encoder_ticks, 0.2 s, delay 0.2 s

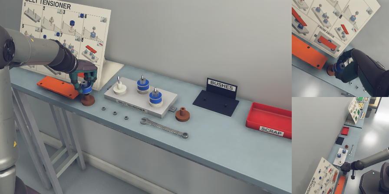R joints 0 18 26 108 -48 28 59, 533 165 953, 0 0 -100, 100 1 0, 32, tips 15 23 124, 24 69 125, 6 71 125, -10 42 56, -22 42 51. Torso joints 606. Base. Camera -100 -523 1641, 64 43 -64, 52 -85 -6
2045,2250,2343,3276,1505,2372,2721,32,15,23,124,24,69,125,6,71,125,-10,42,56,-22,42,51,606,0,0,2048

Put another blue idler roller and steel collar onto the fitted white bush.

2097,2221,2383,3235,1600,2419,2608,17,17,54,114,22,55,121,6,55,120,-10,42,56,-21,42,51,606,0,0,2048
